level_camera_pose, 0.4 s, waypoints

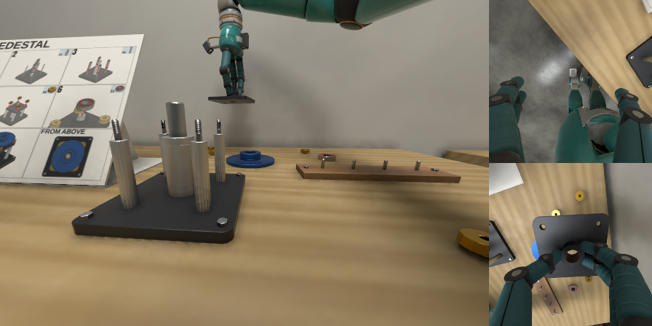R -34 -77 494, 0 100 0, 30 0 95, 25, tips 0 -20 145, 12 22 146, -12 22 147. L -264 -78 -13, 0 100 0, 76 0 65, 126, tips 0 75 145, 12 -74 147, -12 -74 147. Base. Camera 101, 0 26 97, 100 0 0
R491481373500600500530500595025t500500500i500500500m500500500 L434481247500600500576500565126t500500500i500500500m500500500 B500500500

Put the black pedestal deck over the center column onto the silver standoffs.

R486479340500600500521500598010t500523490i500482493m500481493
